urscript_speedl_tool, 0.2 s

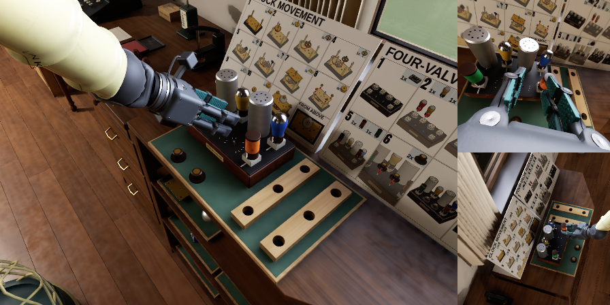R -21 416 491, 66 66 37, 49 0 -87, 42. Camera 596, -1 73 68, 100 1 0

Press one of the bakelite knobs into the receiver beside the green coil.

speedl(in_tool([-0.175, -0.146, -0.070, 0.31, -0.13, -0.31]), a=5)
rq_move(160)
